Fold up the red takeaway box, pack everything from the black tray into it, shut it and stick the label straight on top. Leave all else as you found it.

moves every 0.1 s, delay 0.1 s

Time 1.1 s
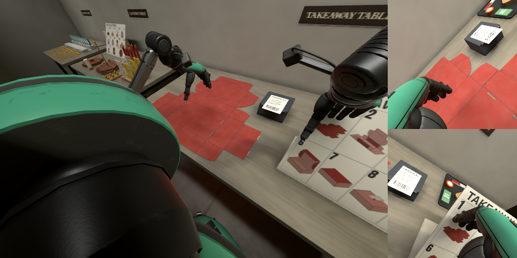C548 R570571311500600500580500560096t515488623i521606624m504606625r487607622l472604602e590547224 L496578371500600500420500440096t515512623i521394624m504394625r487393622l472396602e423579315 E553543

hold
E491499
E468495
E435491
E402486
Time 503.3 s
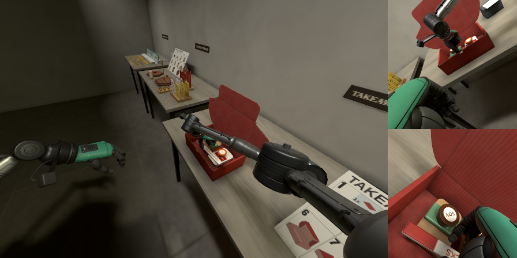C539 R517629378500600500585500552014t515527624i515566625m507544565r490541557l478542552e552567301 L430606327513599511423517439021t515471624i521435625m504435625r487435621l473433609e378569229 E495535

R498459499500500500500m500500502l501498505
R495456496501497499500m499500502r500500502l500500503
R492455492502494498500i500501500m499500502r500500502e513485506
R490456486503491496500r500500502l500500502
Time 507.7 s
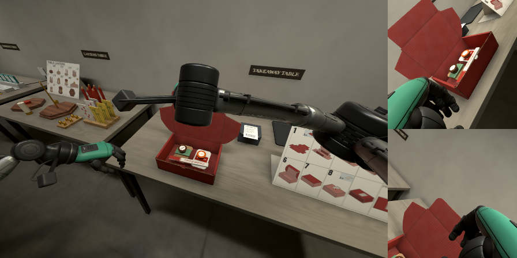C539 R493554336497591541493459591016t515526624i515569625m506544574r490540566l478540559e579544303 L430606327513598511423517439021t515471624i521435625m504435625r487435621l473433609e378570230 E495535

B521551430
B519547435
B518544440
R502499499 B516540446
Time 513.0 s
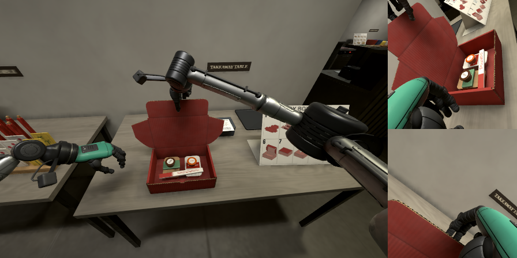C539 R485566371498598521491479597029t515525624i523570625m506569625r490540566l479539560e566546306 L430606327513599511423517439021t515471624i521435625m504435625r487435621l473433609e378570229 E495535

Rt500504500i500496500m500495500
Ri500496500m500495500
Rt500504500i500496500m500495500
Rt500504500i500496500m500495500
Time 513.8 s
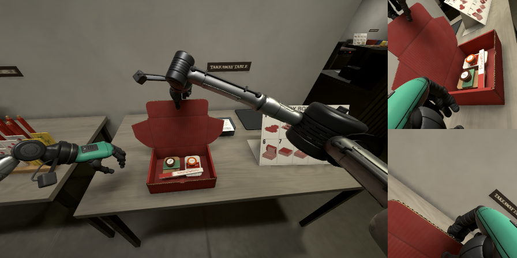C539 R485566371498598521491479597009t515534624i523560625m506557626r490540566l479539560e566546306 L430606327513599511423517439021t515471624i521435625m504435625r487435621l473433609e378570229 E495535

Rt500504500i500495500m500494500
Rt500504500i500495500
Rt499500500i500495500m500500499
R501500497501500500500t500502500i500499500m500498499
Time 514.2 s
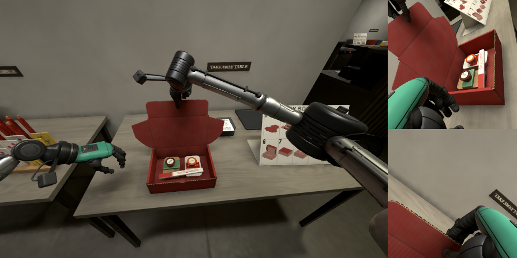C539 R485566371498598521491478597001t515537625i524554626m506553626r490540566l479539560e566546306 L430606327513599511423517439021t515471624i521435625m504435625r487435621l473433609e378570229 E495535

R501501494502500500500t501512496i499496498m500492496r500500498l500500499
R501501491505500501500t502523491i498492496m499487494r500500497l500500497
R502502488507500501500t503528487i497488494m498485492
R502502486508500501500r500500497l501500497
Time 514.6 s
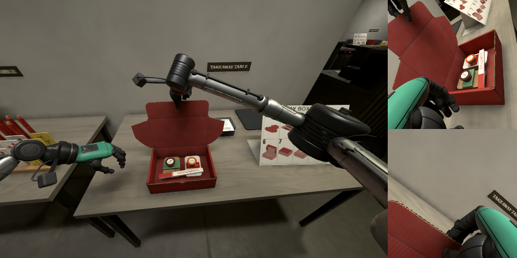C539 R485567368497596527491473596000t515539624i523553625m507552626r490540564l479539558e569547305 L430606327513599511423517439021t515471624i521435625m504435625r487435621l473433609e378570229 E495535

R502502486508500500500i497488495m497484492r500500497l501501498
R501502486507500500500m496484491l501501498
R501502486507500501500i498488495r500500497l500500498
R501502487509500501500
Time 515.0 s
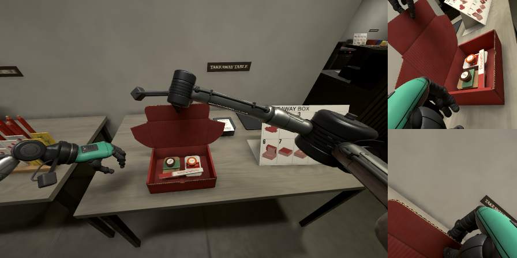C539 R486567363497593537491463593000t516540624i522552625m508552626r490540561l479540555e572549304 L430606327513599511423517439021t515471624i521435625m504435625r487435621l473433609e378570229 E495535

R501503489511500501500r500501497l500500498
R501505490512500501500e507504497
R501506491512500501500
R501506492512500501500r500501498l500501498
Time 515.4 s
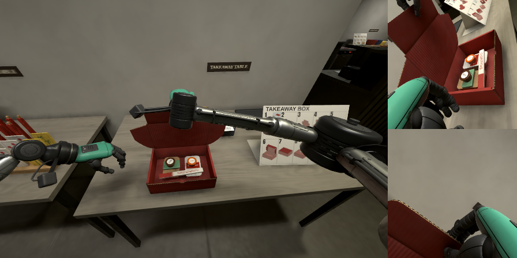C539 R486568358495585553492447584000t515540624i523553625m505552626r490541558l479540553e576552302 L430606327513599511423517439021t515471624i521435625m504435625r487435621l473433609e378570230 E495535

R501507493512500502500
R501508495513500502500
R501510498513500501500r499501499l500501499
R500511499513501501500
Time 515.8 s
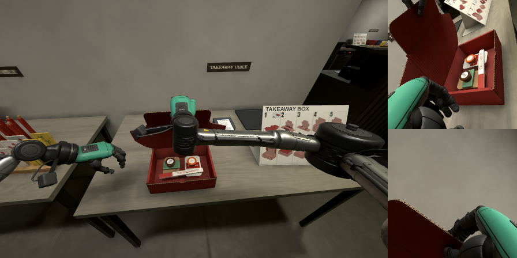C539 R486569356493572569493431572000t515541624i523553625m505553626r490541556l478541551e577556301 L430606327513599511423517439021t515471624i521435625m504435625r487435621l473433609e378570230 E495535

R500512499512501501500e499507499
R500513501510500500500
R500512503507500500500t504523489i497486493m499482489r500501500
R500511503504500500500
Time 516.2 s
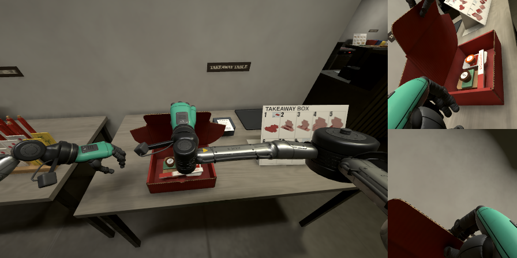C539 R486570355492560580495420560000t515542623i524554625m505553626r490542556l478542551e577557301 L430606327513599511423517439021t515471624i521435625m504435625r487435621l473433609e378570230 E495535

hold
hold
R499509504
R499510503501500499500t504529485i495481491m497477486
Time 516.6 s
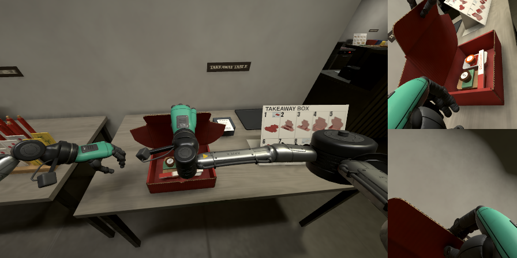C539 R486570355492556582495417556000t516542623i525555625m507554626r490543556l478542551e577558300 L430606327513599511423517439021t515471624i521435625m504435625r487435621l473433609e378570230 E495535

R499511501504500500500t505531484i494480491m497476485
R500511500506500500500m497476485
R500512498508500500500i497479490
R500512497509500500500
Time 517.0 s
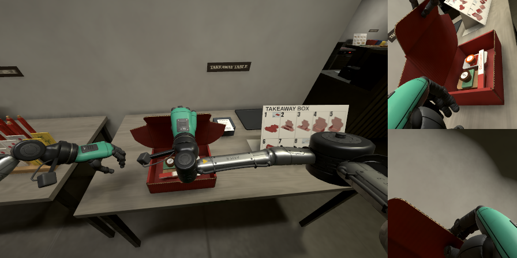C539 R487571354491549587496413549000t516543623i526554625m506554626r490543556l478542551e577560300 L430606327513599511423517439021t515471624i521435625m504435625r487435621l473433609e378570230 E495535

R499511497509500500500
R500511498509501501500e495505500
R500511498510501501500
R500511499510500501500
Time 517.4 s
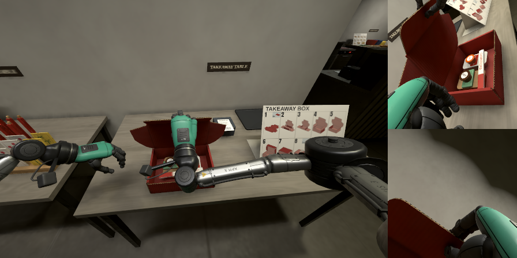C539 R487573351491535593497406535000t515543623i522555625m506554626r490543556l478542551e575563299 L430606327513599511423517439021t515471624i521435625m504435625r487435621l473433609e378570230 E495535

R500512501509500501500
R500512502509500500500m498475484
R500512502509501500500
R500513504509501501500
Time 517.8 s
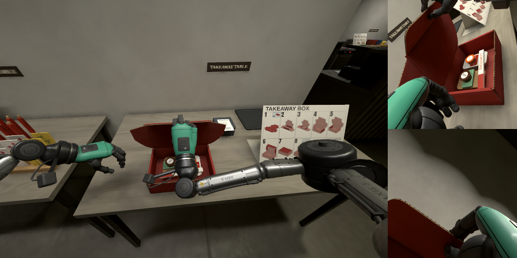C539 R487575350490522597498402522000t515543623i521555625m506554626r490543556l478542551e574565299 L430606327513599511423517439021t515471624i521435625m504435625r487435621l473433609e378570230 E495535

R500513505508500501500
R500514505506500500500
R500513505506501500500
R500511504505501500500e491503500
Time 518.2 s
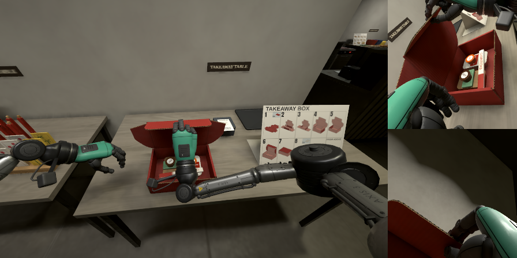C539 R487578351490509599499400509000t515542623i521554625m506553626r490543556l478542551e571568298 L430606327513599511423517439021t515471624i521435625m504435625r487435621l473433609e378570230 E495535

R500509504503500500500
R500506503501500500500
Rt506532482i498482491
hold
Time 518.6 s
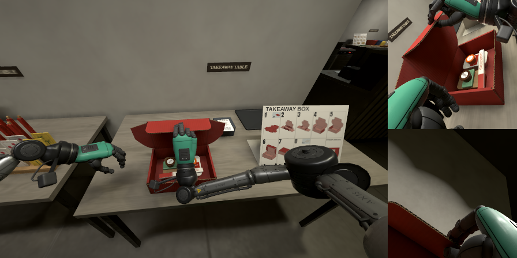C539 R487581352490502600500400502000t515541624i521553625m506553626r490543556l478542551e569569298 L430606327513599511423517439021t515471624i521435625m504435625r487435621l473433609e378570230 E495535

hold
R500504503501500500500
R500506504503500500500
R500508504504501500500
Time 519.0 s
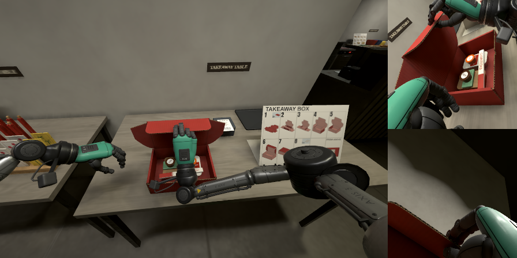C539 R487581352490500600500400500000t515541624i523553625m506552626r490543556l478542551e568569298 L430606327513599511423517439021t515471624i521435625m504435625r487435621l473433609e378570230 E495535

R499510504505501501500e494511496
R500510505505500501500
R500510506505500500500t505533482i497484492e495512494
R499509506504500500500
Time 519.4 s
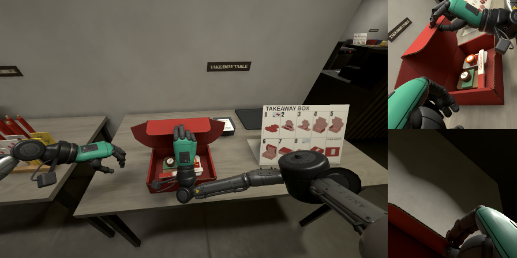C539 R487584353490490599501400491000t515541624i521553625m506552626r490543556l478542551e565574296 L430606327513599511423517439021t515471624i521435625m504435625r487435621l473433609e378569230 E495535

R499509505503500500500e495510494
R500508506503501500500i501482491
R500509506502501500500e495510494
R500508506501500500500
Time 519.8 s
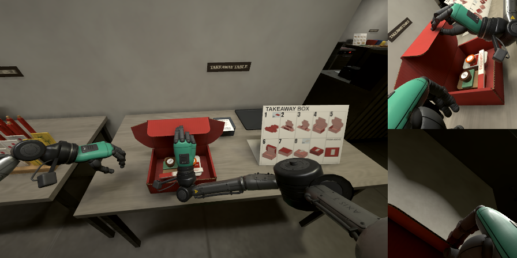C539 R486586355491484598501401484000t515540624i523552624m506552626r490543556l478542551e563578294 L430606327513599511423517439021t515471624i521435625m504435625r487435621l473433609e378570230 E495535

R499508505500500500500t504534481i497486493
hold
Ri495487494
hold
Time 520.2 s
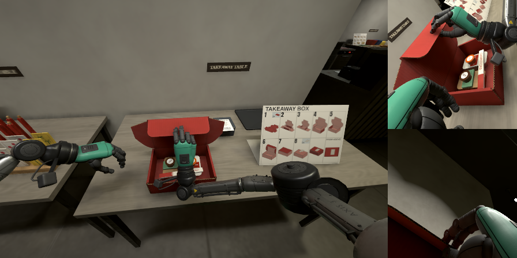C539 R486586356491482598502402482000t516539624i527551624m506552626r490543556l478542551e562579294 L430606327513599511423517439021t515471624i521435625m504435625r487435621l473433609e378570230 E495535

hold
hold
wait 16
R499502501496500499500
R499500499494500499500
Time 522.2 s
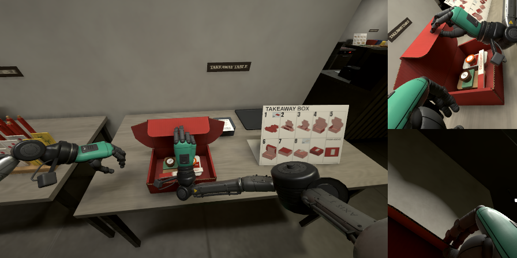C539 R486586355491483598502401483000t515540624i524552625m506553626r490543556l478542551e562578294 L430606327513599511423517439021t515471624i521435625m504435625r487435621l473433609e378570230 E495535

R500497498493500499500
R500494498492500499500t503527487i497489495m499482489
R500492498492500499500t501510497i499496499m500494497
R500492499493500499500t500499500i500501500m500501500
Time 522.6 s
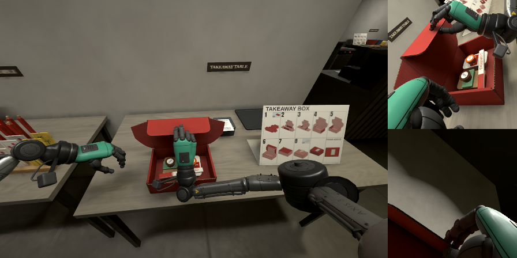C539 R486584354491491599501400491000t515540624i524552624m506552625r490543556l478542551e566577294 L430606327513599511423517439021t515471624i521435625m504435625r487435621l473433609e378570230 E495535

R500492500493500499500t500499500i500502500m500502500
R500491500493500499500t500501500i500500499m499500500
R500491500494500499500t500500499i500500499m499500500
R501491499495500500500t500497500i500502500m500502500
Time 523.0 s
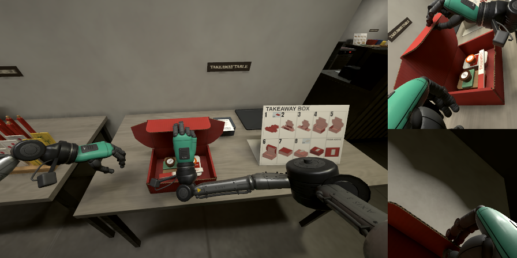C539 R486581353491501600500400501001t515538624i524554625m506555626r490543556l478542551e570575294 L430606327513599511423517439021t515471624i521435625m504435625r487435621l473433609e378570229 E495535

R502492495495500501500t500490499i501510500m500511499r500498502l500499501
R503492489495500502500t500496500i500506501m501507499r500497503
R505492484495500503500t500493500i499509500m501509499r500498506l501498505e507498499
R506493481495500504500i499504501m501503500l501499504
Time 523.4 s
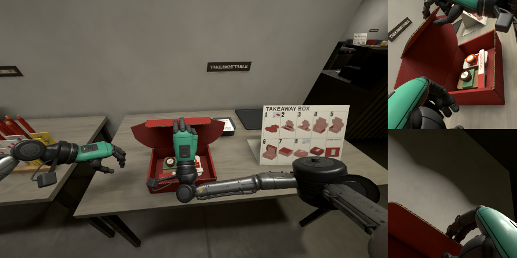C539 R487578350490509599502400509016t515532624i524562625m506563625r490540558l478541552e573574294 L430606327513599511423517439021t515471624i521435625m504435625r487435621l473433609e378570229 E495535

R506493479495500504500t500491500i500508500m500507500r500500503l500500504
R506493480495500504500t500496500i500503500m500502500r500500502l500499504
R505494485497501503500t500492500i500507500m500506500r500500502l500499504
R503497490498500502500t500491500i500508500m500508500r500500502l501499503
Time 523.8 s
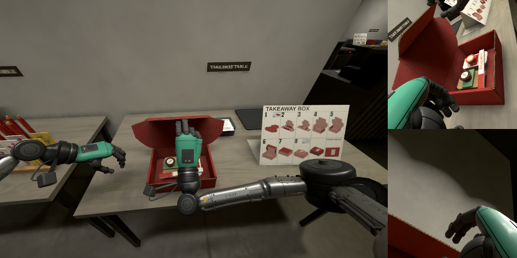C539 R490575341489516598508402517028t515525624i524569625m506568625r490540563l478540557e577574293 L430606327513599511423517439021t515471624i521435625m504435625r487435621l473433609e378570229 E495535

R502499495499500501500m500508500r500500502
Rr500500502
hold
hold
R507499499497499501500t500501500e509495500
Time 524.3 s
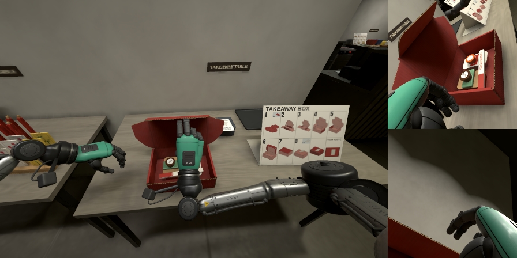C539 R491574340490517598509402518045t515517624i524577625m506577625r490540566l479539559e577575292 L430606327513599511423517439021t515471624i521435625m504435625r487435621l473433609e378570229 E495535

R516499500493497503500
R525499501489495504500t501506500i500497500m500498500l500500499
R530498502486494506500t500501500i500498500l500500501
R531498502485494507500t500505500i500497500m500497500l500500499e540481484
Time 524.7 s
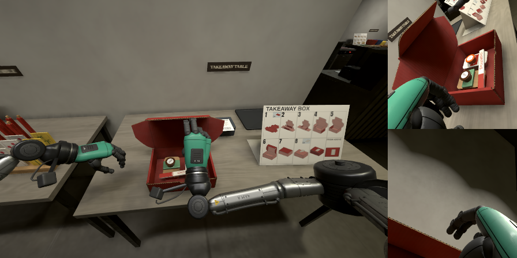C539 R497575339485526595511405528043t515518624i524576625m506576625r490540566l479539559e586572290 L430606327513599511423517439021t515471624i521435625m504435625r487435621l473433609e378570229 E495535

R530499503485494507500t500499500i499500500m500499500l500500501
R528500505486494508500i500501500
R526501505486495508500i500501500
R525501506486496508500
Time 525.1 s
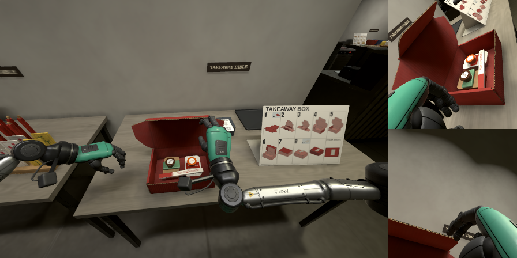C539 R509575341472544585518415549039t515520624i523574625m506574625r490540566l479539560e603564281 L430606327513599511423517439021t515471624i521435625m504435625r487435621l473433609e378570229 E495535

R524502506486496509500
R524502506486495509500i500499500
R524502506486495509500
R523502507486496509500
